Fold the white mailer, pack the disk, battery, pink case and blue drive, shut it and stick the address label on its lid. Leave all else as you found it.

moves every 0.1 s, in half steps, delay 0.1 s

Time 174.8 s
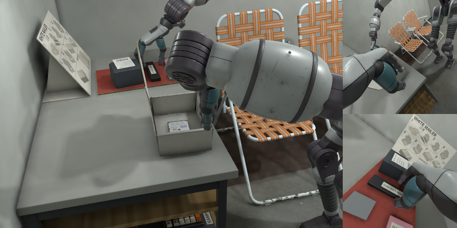C531 R474656632493600499403493479054t521521653i530595655m506595654e586552698 L519619447502600509482509402033t522469653i530415655m506415654e614591398

R494540499t500511500i500489500m500490501
Rt500505500i500494500m500490501
Rt500500499i500500499m500495500
Rt501508498i500494498m500499498
Rt501517496i500489497m500497497
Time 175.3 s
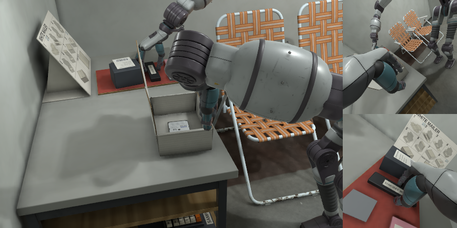C531 R473662631493600499403493479041t521526653i530588655m506587655e584553696 L519619447502600509482509402033t522469653i530415655m506415654e614591398

R501502502t502524495i500485497m500494497
R500502503t502523495
R500498503t502522495
R498480501
R498454501e511480507
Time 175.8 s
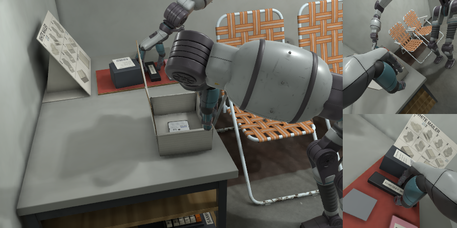C531 R473662632493600499403493479039t522528653i530587655m506587654e584553696 L519619447502600509482509402033t522469653i530415655m506415654e614591398

R498420501
R504398499
R512404483
R516424462502502499500
R522450429e491482495
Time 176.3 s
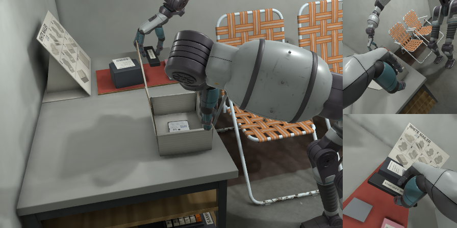C531 R475640629493600499402493479039t521528653i530587655m506587654e590548700 L519619447502600509482509402033t522469653i530415655m506415654e614590398

R530466400500502500500e475486484
R538482378500502500500e459486474
R541490368
R541492365499502498500
R541492365499502498500e431494445
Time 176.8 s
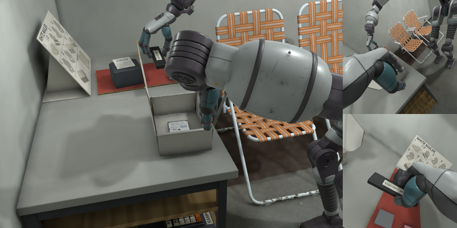C531 R484635599493600499402493481039t521528653i530587655m506587654e580546693 L519619447502600509482509402033t522469653i530415655m506415654e614591398

R542496362499502498500e423490436
R540498361500502500500e418490425
R537504361502502499500e412496412
R528498358500502500500e413496403
R526504359500502500500e413500390
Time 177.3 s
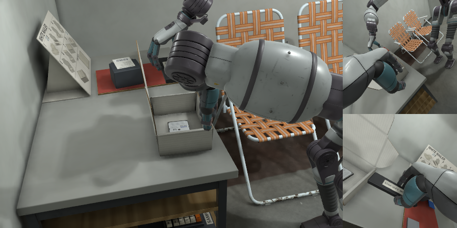C531 R492634568493600500402493483039t521528653i530587655m506587654e563544678 L519619447502600509481509402033t522469653i530415655m506415654e614591398

R525510360500502500500e418508384
R522502357500502500500e423504377
R522500357500504500500e429504372
R522502363e439506372
R521504371e451510378
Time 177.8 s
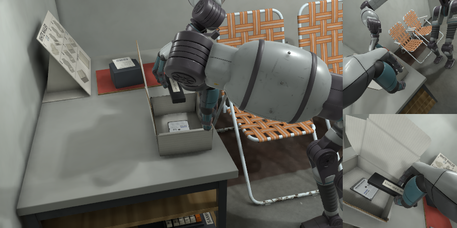C531 R499636529493600500401493486039t521528653i530587655m506587654e540545642 L519619447502600509481509402033t522469653i530415655m506415654e614591398

R514512399e466514402
R511518430498500501500e478516431
R507516467
hold
hold
